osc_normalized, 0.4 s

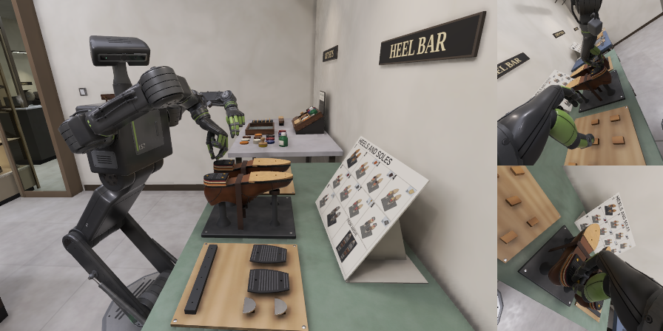R 347 45 1009, -2 -37 -93, 97 21 -10, 0, tips 15 38 124, 24 52 125, 6 55 125, -10 41 63, -22 39 58. L 314 318 1032, 19 -29 -94, -51 79 -34, 67, tips 15 -6 124, 24 -88 126, 7 -87 126, -10 -41 66, -22 -39 59. Base. Camera 771 -802 1285, -31 89 -32, 95 32 -4

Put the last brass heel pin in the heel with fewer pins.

[0.003, -0.001, -0.006, 0.000, 0.000, 0.000, 1.00, 0.000, 0.000, 0.000, 0.000, 0.000, 0.000, 0.000, 0.000, 0.000, 0.000, 0.000, 0.000, 0.000, 0.000, 0.000, 0.000, 0.000, 0.000, 0.000, 0.000, 0.000, -0.38, 0.000, 0.000, 0.000, 0.000, 0.000, 0.000, 0.000, 0.000, 0.000, 0.000, 0.000, 0.000, 0.000, 0.000, 0.000, 0.000, 0.000, 0.000]
